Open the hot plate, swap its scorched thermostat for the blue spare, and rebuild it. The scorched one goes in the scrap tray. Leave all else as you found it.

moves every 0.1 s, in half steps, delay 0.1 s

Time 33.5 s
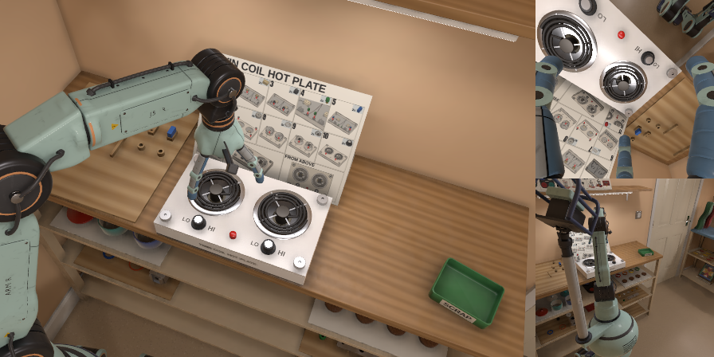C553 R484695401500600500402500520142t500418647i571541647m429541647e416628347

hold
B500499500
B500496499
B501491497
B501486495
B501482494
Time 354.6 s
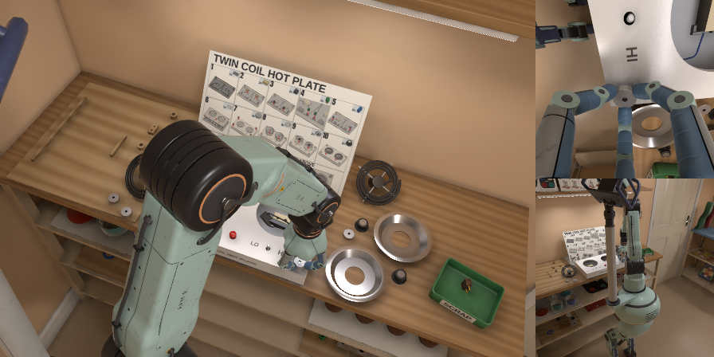C553 R528737372500600500589500547022t500481646i516509646m484509646e484610335

R500498500500614500500
R500498500501616502500
R500498500501616502500
R500498500500616500500
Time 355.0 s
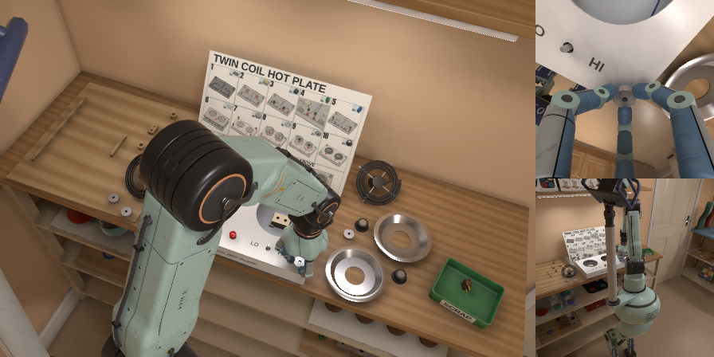C553 R528737372500600500592501461022t500481646i516509646m484509646e484610335

R500498500500614500500
R500498500500616500500
R500498500501616502500
R500498500501616502500
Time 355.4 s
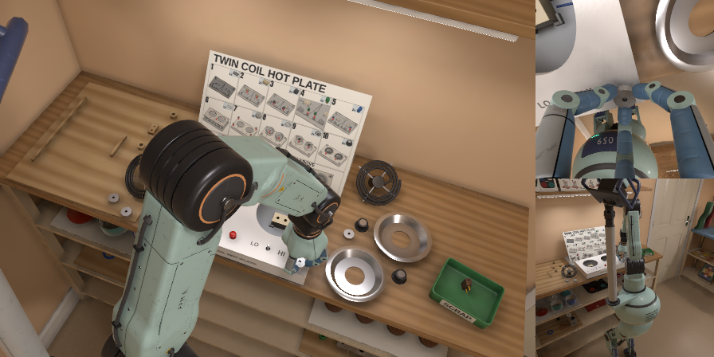C553 R528738372500600500529500404022t500481646i516509646m484509646e483610335

R500498500498614501500
R500498500498608501500
R500498500500568500500
hold
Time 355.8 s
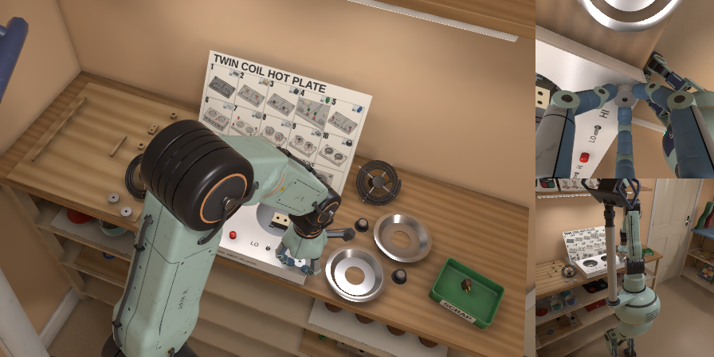C553 R528738372499600500447500415022t500481646i516509646m484509646e484610335

hold
R500498500500500500500
Rt500511495i486492492m513491492
R500498500500496500500t500504499i495497498m505497498
R500498500500490500500t500499500i501501500m499500500
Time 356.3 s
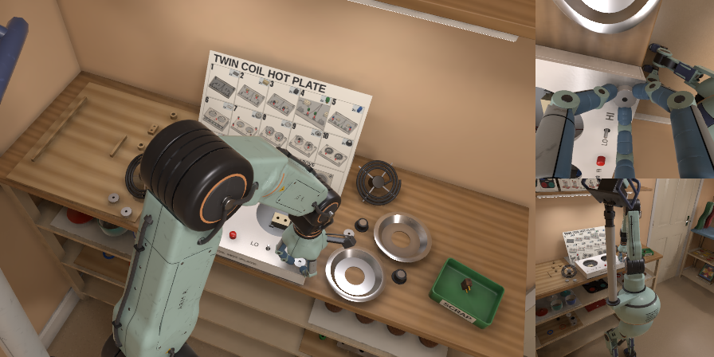C553 R528738372500600500439500421022t500481646i516509646m484509646e484610335

R500498500500480500500t500497500i503502500m497502500
R500500500500466500500t500495500i504502500m496502500
R500500500500434500500t500494500i505503500m495503500
R500500500500404500500i504502500
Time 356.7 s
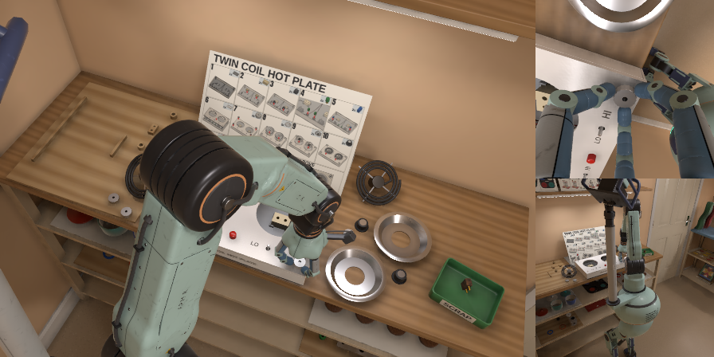C553 R528737372500600500452500412028t500478646i519511646m481511646e484610335

R500500500502390499500
R500500500502386499500m499501500
R500500500499386498500
R500500500499384498500
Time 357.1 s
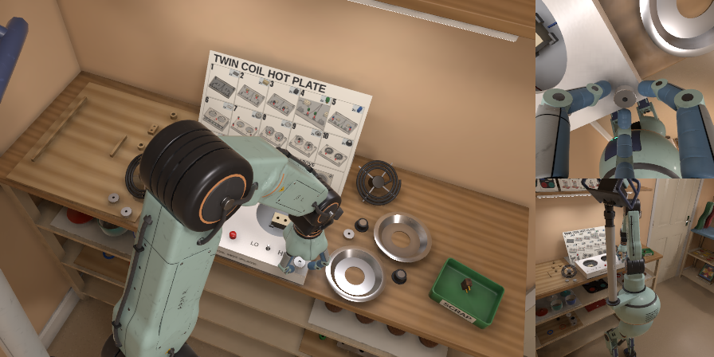C553 R528737372500600501528501404037t500474646i523513646m477513647e484610335

R500500500500386500500
R500500500500386500500
R500500500500386500500
R500500500500386500500
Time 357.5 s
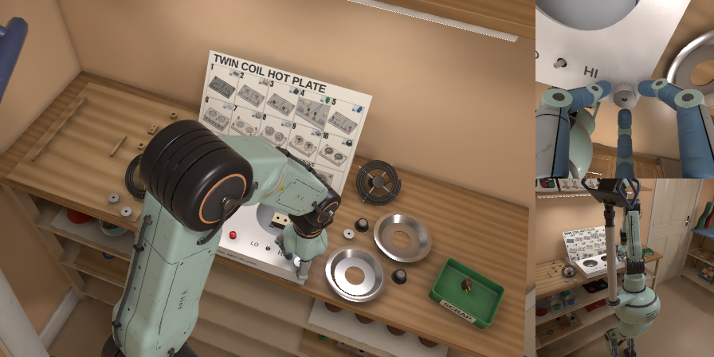C553 R528737372500600500591500460037t500473646i523513646m477513647e484610335

R500500500500386500500
R500500500500386500500
R500500500500386500500
R500500500502386499500
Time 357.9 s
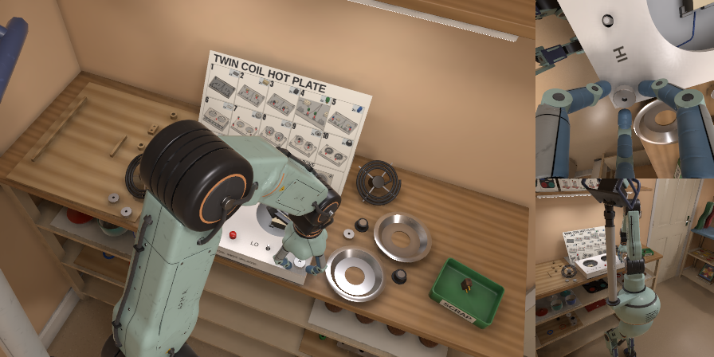C553 R528737372499600500590500544037t500473646i523513646m477513647e484610335

R500500500502386499500
R500500500499386498500
R500500500499386498500
R500500500500386500500
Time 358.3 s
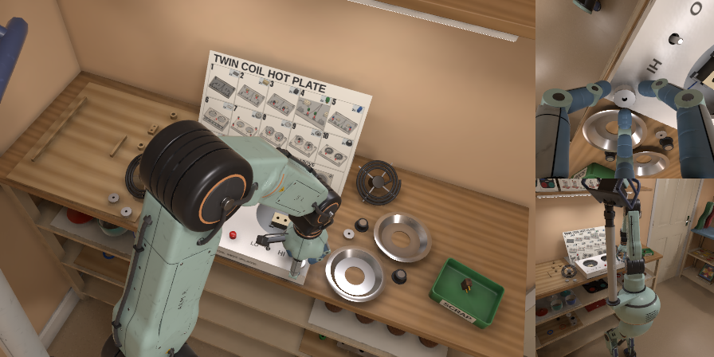C553 R528737372500600500525500597037t500473646i523513646m477513647e484610335

R500500500500386500500
R500500500499386498500
R500500500500384497500
R500500500502386499500
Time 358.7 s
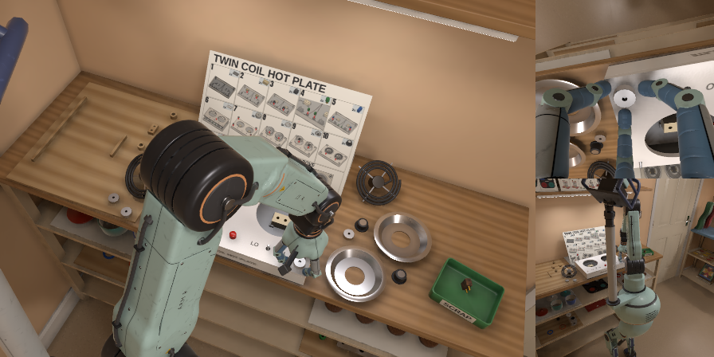C553 R528737372499600500442500581037t500473646i523513646m477513647e484610335

R500500500500388500500
R500500500499388498500
R500500500499384498500
R499500498500392500500
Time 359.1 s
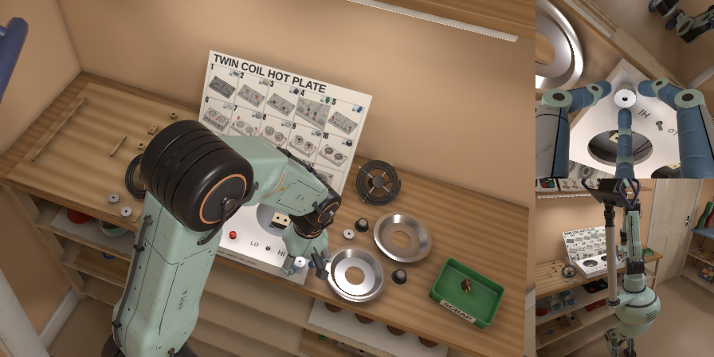C553 R528737372500600500400500509037t500473646i523513646m477513647e484610335

R500500500500436500500
R500500500500476500500
hold
hold
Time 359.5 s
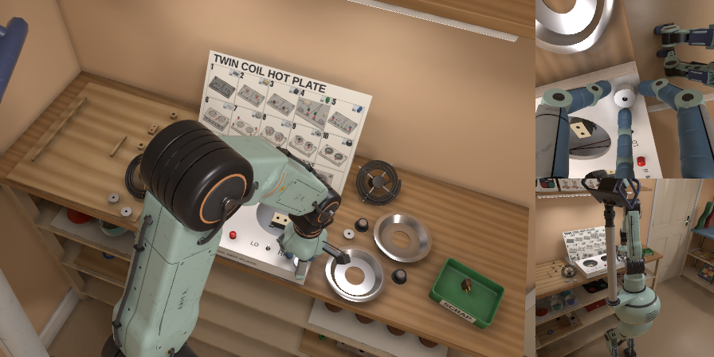C553 R528737372499600500409499458037t500473646i523513646m477513647e484610335

R502500499502504499500t500506500i495497500m505497500
R502500499500508497500t500512500i490494500m510494500
R500500500499514498500t500512500i490494500m510494500
R500500500500524500500t500502499i498499499m503498499
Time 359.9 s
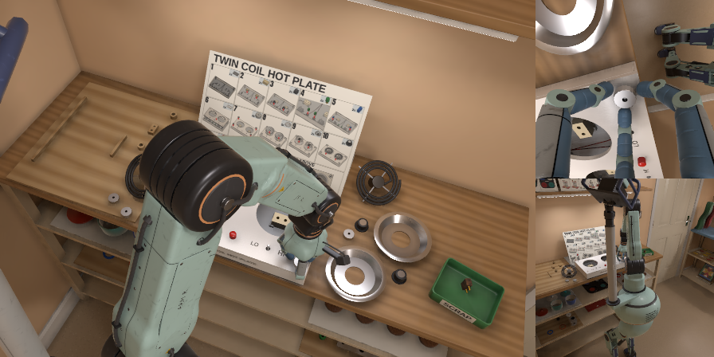C553 R528737372500600500408500461028t500479647i519511647m481511647e483610335

R500502500501560502500t500504496i493497495m507495495
R500502500501596502500t500509494i487493492m513491491
R500500500500612500500t500513494i483492491m516489490
R500500500500614500500t500514494i482491491m517489490
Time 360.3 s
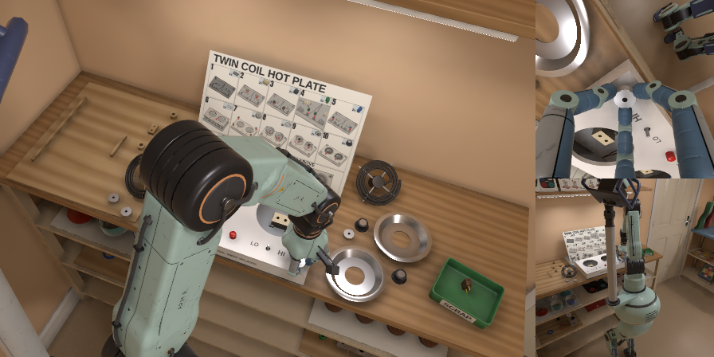C553 R528738372500600500400500504023t500481646i517509646m483510646e484610335

R500498500501616502500i482491490m517488490
R500498500501616502500
R500500500500616500500t500514493
R500500500500616500500
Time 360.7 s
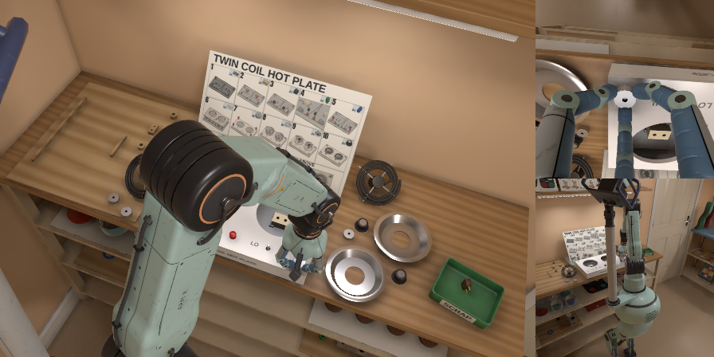C553 R528738372500600500438500579022t500482646i516509646m484510646e483610335

R500498500501616502500
R500498500503616500500
R502500499503616500500
R502498499501616502500
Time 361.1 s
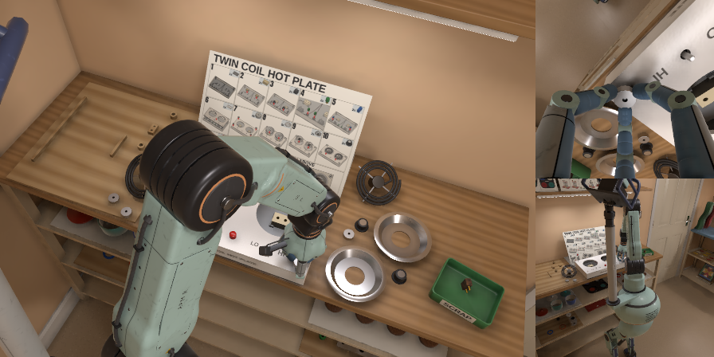C553 R528738372501600500521500598022t500482646i516509646m484510646e483610335

R501498502501616502500
R501500502501614502500
R502498499501614502500
R502498499500616500500
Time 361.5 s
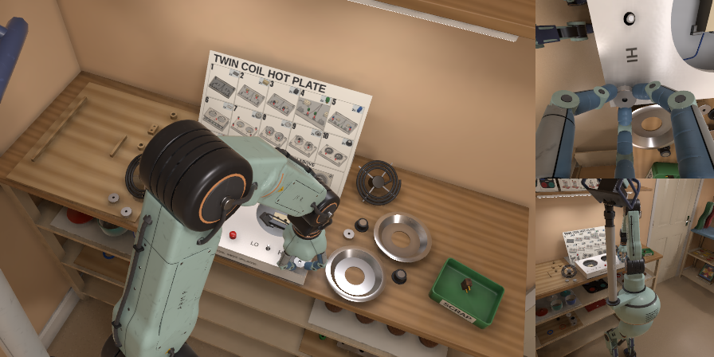C553 R528738372500600501588500547022t500482646i516509646m484510646e484610335

R502500499500616500500
R502500499501616502500
R502498499501616502500
R500498500500614500500
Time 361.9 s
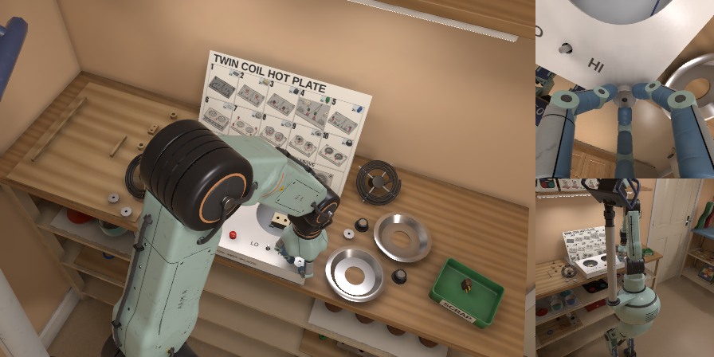C553 R528738372500600500592500461022t500481646i517509645m484509646e484610335

R500500500500616500500
R502500499502616499500
R502498499502616499500
R500498500501616502500
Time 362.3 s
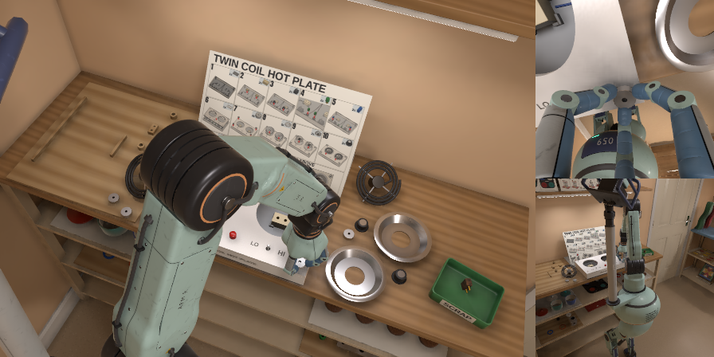C553 R528738372500600500529500404022t500481646i516509645m483509646e484610335

R500500500501616502500
R500500500500606500500
R500498500500566500500
R500498500500524500500
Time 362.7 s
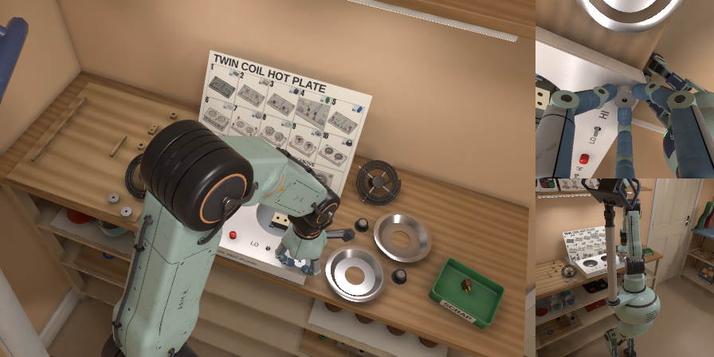C553 R528738372500600500447500415022t500481646i516509645m483509646e484610335

hold
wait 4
R500496500
hold
hold
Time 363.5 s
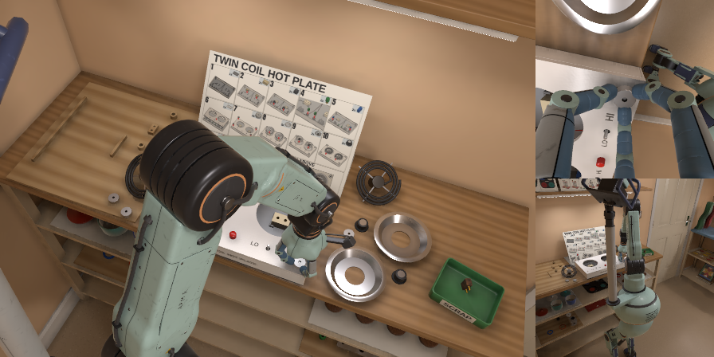C553 R528738372500600500439500421022t500481646i516509645m483509646e483610335

R500498500500496500500t500511495i487493493m513491492
R500498500500490500500t500504499i495498498m505497498
R500496500500480500500t500499500i501500500m499501500
R500498500500466500500t500497500i503501500m498502500
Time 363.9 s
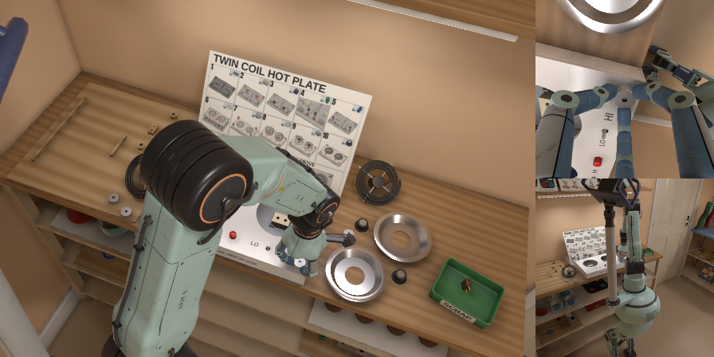C553 R528738372500600500443500418023t500481646i516510646m482509646e484610335

R500498500500434500500t500495500i504502500m497503500
R500500500499404498500
R500500500499390498500t500498500i502501500m498501500
R500500500500386500500t500499500i502501500m498501500
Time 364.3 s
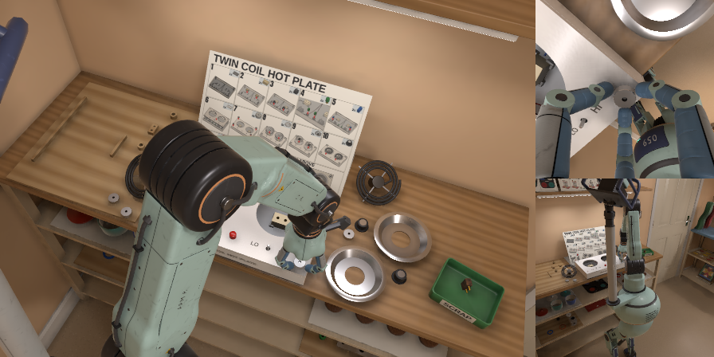C553 R528737372501600500496500400032t500476646i520512646m480512646e483610335

R500500500500384500500t500498500m498501500
R500500500499386498500i502501500
R500500500499386498500
R500500500499386498500
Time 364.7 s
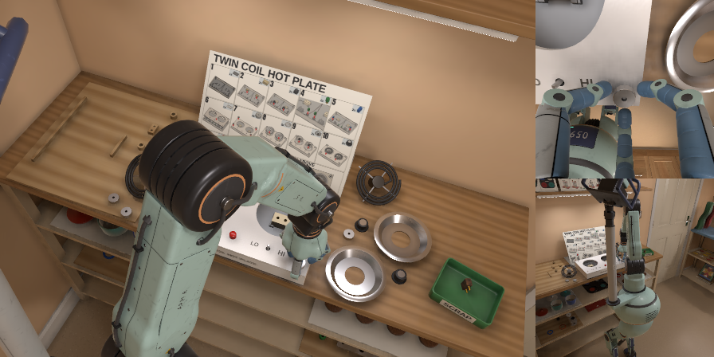C553 R528737372501600500574500433036t500474646i522513646m478513646e483609335

R500500500500386500500
R500500500500386500500
R502500499499386498500
R500500500499386498500
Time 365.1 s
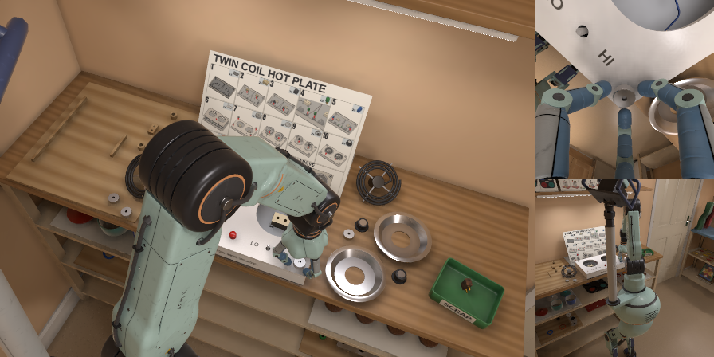C553 R528737372500600501599499513036t500474646i522513646m477513646e483609335

R500500500497386500500
R500500500497386500500
R500500500499388498500
R500500500500386500500
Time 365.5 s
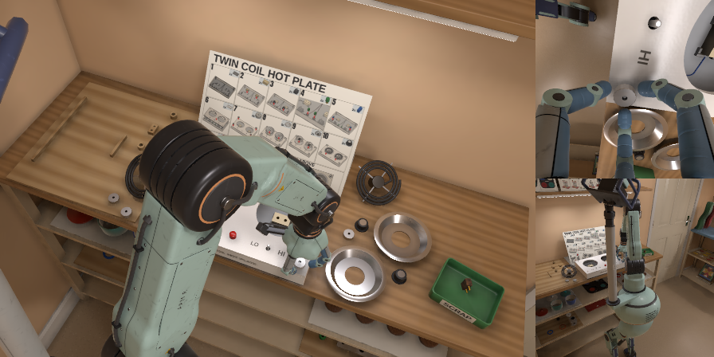C553 R528737372501600500555500584036t500474646i523513646m477513646e483610335

R500500500500386500500
R500500500499386498500
R500500500499384498500
R500500500499386498500
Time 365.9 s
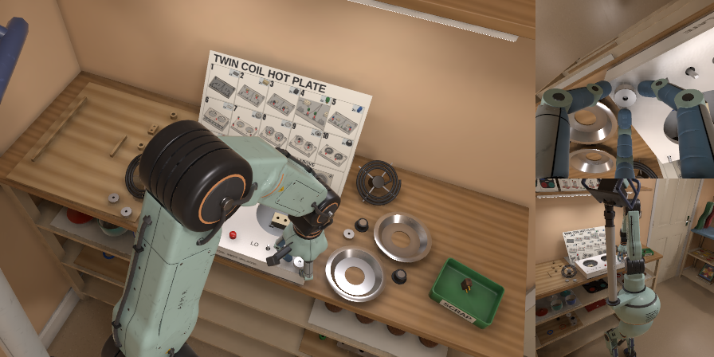C553 R528737372500600501471500596036t500474646i523513646m477513646e483609335

R500500500499386498500
R500500500499386498500
R500500500499386498500
R500500500499386498500
